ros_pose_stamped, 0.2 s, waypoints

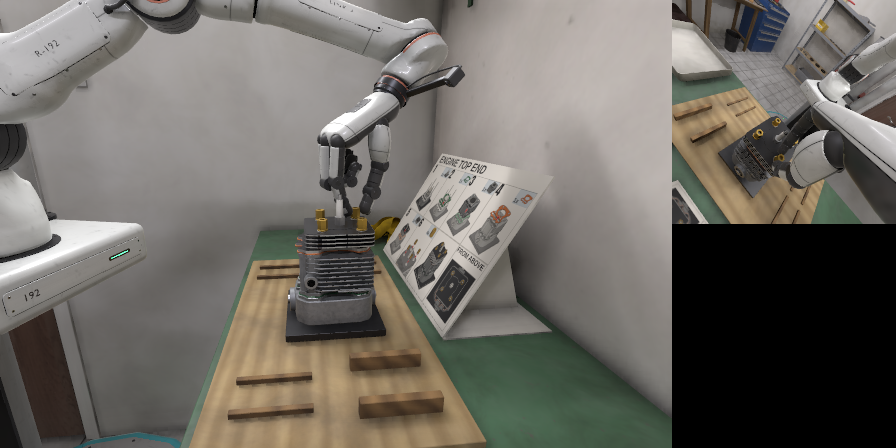R 609 186 1006, 0 -1 -100, -81 -59 0, 3, tips 22 49 176, 22 84 178, 9 62 105, -14 57 94, -30 56 84. Base. Camera 686 -410 1144, -18 94 -28, 98 18 -1
pose: {position: {x: 0.6092, y: 0.1858, z: 1.0061}, orientation: {x: 0.891, y: -0.454, z: 0.003, w: 0.002}}
gripper: {position: 0.0027}
thumb: {thumb_x: 0.0217, thumb_y: 0.0488, thumb_z: 0.1764}
index: {index_x: 0.0223, index_y: 0.0840, index_z: 0.1779}
middle: {middle_x: 0.0087, middle_y: 0.0617, middle_z: 0.1053}
ring: {ring_x: -0.0138, ring_y: 0.0571, ring_z: 0.0936}
little: {little_x: -0.0301, little_y: 0.0555, little_z: 0.0842}
base: {forward: 0.0000, left: 0.0000, turn_left: 0.000}

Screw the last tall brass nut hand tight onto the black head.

pose: {position: {x: 0.6090, y: 0.1868, z: 1.0051}, orientation: {x: 0.844, y: -0.537, z: 0.003, w: -0.001}}
gripper: {position: 0.0000}
thumb: {thumb_x: 0.0227, thumb_y: 0.0618, thumb_z: 0.1724}
index: {index_x: 0.0243, index_y: 0.0710, index_z: 0.1739}
middle: {middle_x: 0.0087, middle_y: 0.0617, middle_z: 0.1023}
ring: {ring_x: -0.0138, ring_y: 0.0571, ring_z: 0.0906}
little: {little_x: -0.0301, little_y: 0.0555, little_z: 0.0822}
